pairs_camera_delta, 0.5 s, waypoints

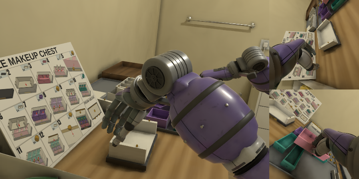R 248 31 987, -30 86 42, -92 -38 12, 0, tips 15 40 123, 23 53 125, 7 53 126, -10 43 56. L -43 105 616, -50 84 22, 15 33 -93, 36, tips 15 -21 124, 21 -73 125, 4 -72 125, -13 -72 121. Base. Camera 426, 9 -94 -32

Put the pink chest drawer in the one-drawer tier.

R: position x=-62 y=+59 z=-179 rotation rx=+0.0 ry=-0.5 rz=-0.2 thumb thumb_x=+6 thumb_y=+33 thumb_z=-18 index index_x=-5 index_y=-19 index_z=-10 middle middle_x=-3 middle_y=-21 middle_z=-14 ring ring_x=+0 ring_y=-1 ring_z=+0 | L: position x=+0 y=+0 z=+0 grip=+1 thumb thumb_x=+0 thumb_y=+1 thumb_z=+0 index index_x=+0 index_y=+0 index_z=+0 middle middle_x=+0 middle_y=+0 middle_z=+0 ring ring_x=+0 ring_y=+0 ring_z=+0 | base forward=+0 left=+0 turn_left=+0.0
